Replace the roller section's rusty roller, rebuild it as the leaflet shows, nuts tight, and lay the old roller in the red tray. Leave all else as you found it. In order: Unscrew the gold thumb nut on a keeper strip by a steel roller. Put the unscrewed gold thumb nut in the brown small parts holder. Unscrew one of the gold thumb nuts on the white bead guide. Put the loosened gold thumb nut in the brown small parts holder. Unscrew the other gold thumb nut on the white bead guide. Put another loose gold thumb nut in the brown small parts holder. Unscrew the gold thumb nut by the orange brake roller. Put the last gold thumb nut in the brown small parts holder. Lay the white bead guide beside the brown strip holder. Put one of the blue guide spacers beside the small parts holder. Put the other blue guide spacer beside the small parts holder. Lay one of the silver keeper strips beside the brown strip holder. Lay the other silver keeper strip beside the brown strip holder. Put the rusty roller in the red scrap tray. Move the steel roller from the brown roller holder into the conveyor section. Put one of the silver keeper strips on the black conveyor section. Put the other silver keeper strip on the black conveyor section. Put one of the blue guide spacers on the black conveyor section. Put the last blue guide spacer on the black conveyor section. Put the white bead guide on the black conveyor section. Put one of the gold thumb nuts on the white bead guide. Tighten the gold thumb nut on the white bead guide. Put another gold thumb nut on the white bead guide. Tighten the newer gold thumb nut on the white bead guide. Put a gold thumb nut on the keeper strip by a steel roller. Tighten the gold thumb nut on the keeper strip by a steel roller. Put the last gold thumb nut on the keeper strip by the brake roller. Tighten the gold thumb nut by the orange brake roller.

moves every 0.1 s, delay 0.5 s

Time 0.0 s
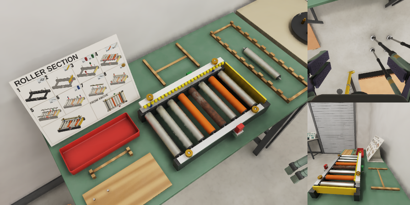C557 R607685314500600500593500536120e636665389

hold
B500501500
B501504501
B502508503
B503513504
B504517505
B505521507
B506524508
B507528509
B507531510
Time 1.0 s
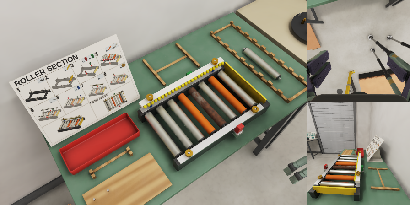C557 R605685314500600500593500536120e634665388

B508534511
B509536511
B509538512
B509541513
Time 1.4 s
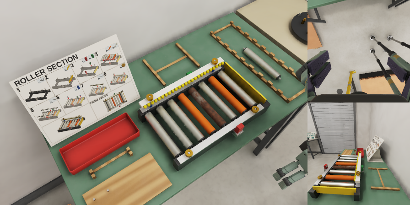C557 R595685310500600500592500538120e623665385

B509542513
B510543514
B510543514
B510544514
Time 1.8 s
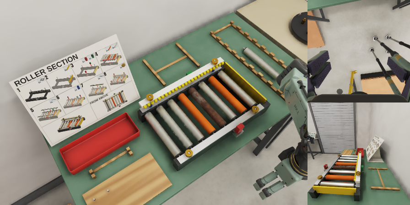C557 R580685303500600500591500541120e606665380

B510544514
B510542513
B510541513
B510540513
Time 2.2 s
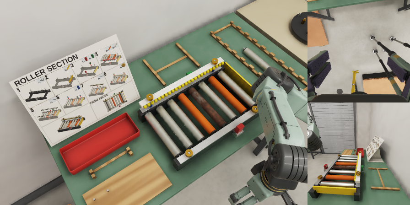C557 R561685294500600500589500545120e584665371

B509538512
B508536512
B507533511
B507531510
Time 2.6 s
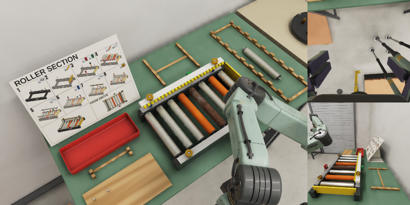C557 R541685284500600500587500549120e561665362

B507528508
B506523507
B505519507
B504516506
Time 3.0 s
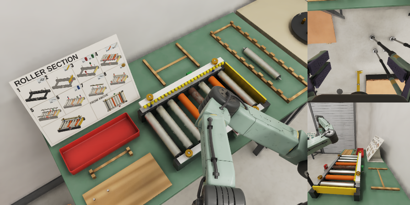C557 R525685275500600500585500552120e541665353

B503513504
B502509502
hold
hold
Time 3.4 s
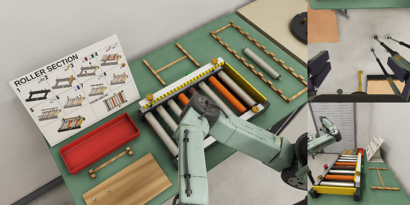C557 R512685267500600500584500554120e527665346

R501500502500501500460
R503500511500503500460e508493514
R506501523500507500460e518485529
R510501535500511500500e528480541
